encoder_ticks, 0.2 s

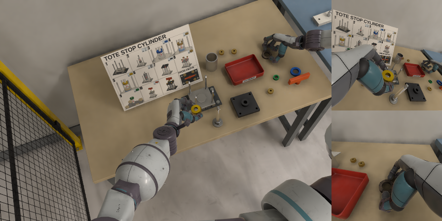R joints 102 67 -110 95 49 -11 84, 759 -361 5, 13 55 -82, 97 -23 0, 26, tips 24 26 134, 25 89 135, 9 55 82. L joints -30 117 29 125 7 -5 144, 623 162 205, -6 -74 -67, -100 6 2, 22, tips 22 -28 153, 23 -84 155, 9 -56 79. Torso joints 451. Base. Camera 121 444 1350, 44 -14 -89, -52 -85 -12
3213,2813,800,3130,2611,1921,3009,26,24,26,134,25,89,135,9,55,82,1711,3378,2382,3467,2132,1991,3690,22,22,-28,153,23,-84,155,9,-56,79,451,0,0,2048

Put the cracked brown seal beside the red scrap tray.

3221,2815,794,3134,2620,1919,3003,29,24,23,134,25,92,136,9,54,82,1712,3378,2381,3468,2132,1991,3690,7,23,-51,147,26,-62,148,9,-55,80,451,0,0,2048
